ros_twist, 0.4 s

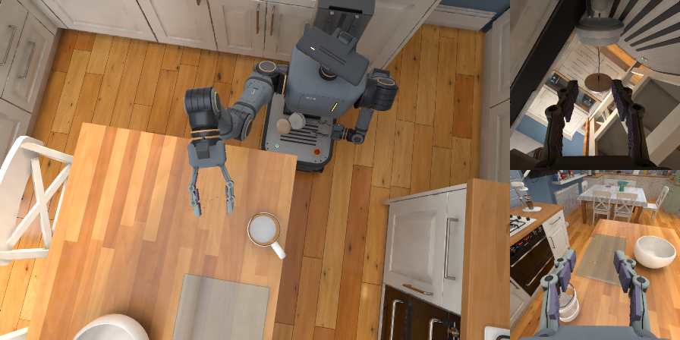R 594 -270 1338, 93 25 -26, 26 -97 0, 58. L 46 69 383, -14 -96 -24, 79 3 -61, 51. Camera 625 -173 2062, -17 -3 -98, -16 99 0

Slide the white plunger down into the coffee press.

right_twist: {linear: {x: 0.001, y: 0.001, z: -0.003}, angular: {x: 0.00, y: 0.00, z: 0.00}}
right_gripper: {position: 0.058}
left_twist: {linear: {x: 0.001, y: 0.000, z: -0.025}, angular: {x: 0.00, y: 0.00, z: 0.00}}
left_gripper: {position: 0.051}
